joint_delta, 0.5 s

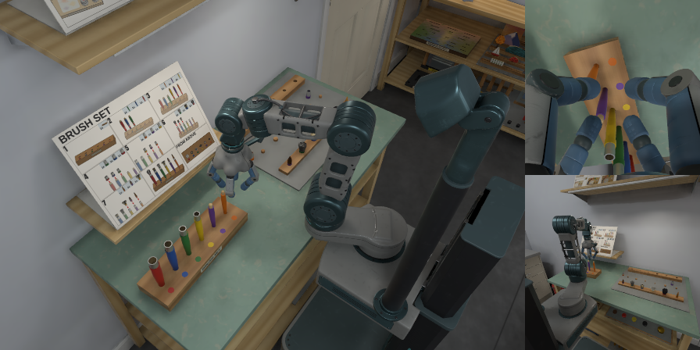R joints -28 9 -13 118 -2 72 -101, 464 171 216, 4 2 -100, -52 85 0, 42, tips 0 -31 157, 31 0 157, 0 30 158, -31 0 157. Torso joints 594. Base. Camera -86 751 1184, 39 -52 -76, -80 -60 0

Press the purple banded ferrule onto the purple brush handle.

R603550432580498471485500t500500500i500500500m500501499r500500500
